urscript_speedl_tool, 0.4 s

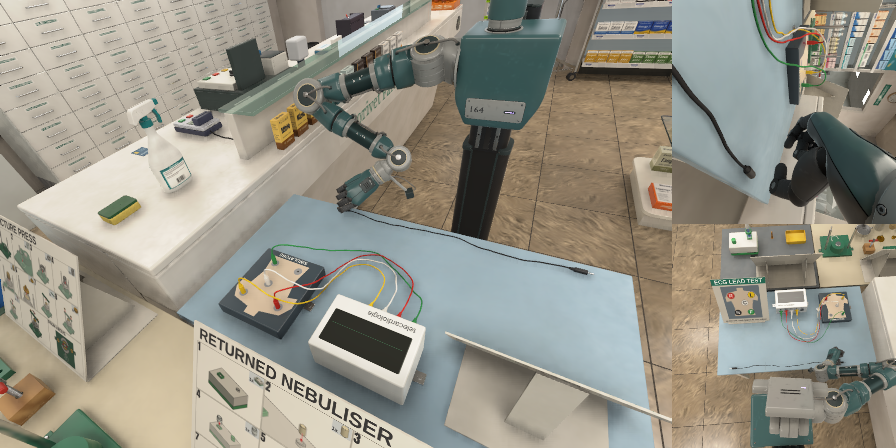R -53 617 800, -65 64 41, -56 -3 -83, 13, tips 18 27 106, 18 67 108, 6 44 74, -10 40 66, -21 39 60. Base. Camera 669, -8 66 75, 99 12 0

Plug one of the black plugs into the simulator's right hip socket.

speedl(in_tool([0.025, -0.052, 0.084, -0.09, -0.11, -0.13]), a=5)
rq_move(221)
set_thumb([0.000, 0.000, 0.000])
set_index([0.000, 0.000, 0.000])
set_middle([0.000, 0.000, 0.000])
set_ring([0.000, 0.000, 0.000])
set_little([0.000, 0.000, 0.000])
set_base([0.000, 0.000, 0.000])
